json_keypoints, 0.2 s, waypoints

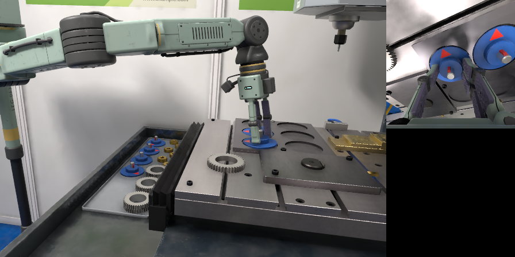R 907 19 886, 19 -8 -98, 38 93 0, 45. Base. Camera 838 -708 1111, -13 95 -29, 99 15 4
{"arm": {"points": [884.1, 28.0, 1003.5, 895.1, -11.7, 886.2, 919.6, 48.8, 886.2]}, "base": [0.0, 0.0, 0.000]}

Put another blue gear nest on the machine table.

{"arm": {"points": [887.9, 26.1, 1001.3, 897.1, -6.7, 883.1, 917.6, 43.8, 883.3]}, "base": [-0.2, 0.0, 0.000]}
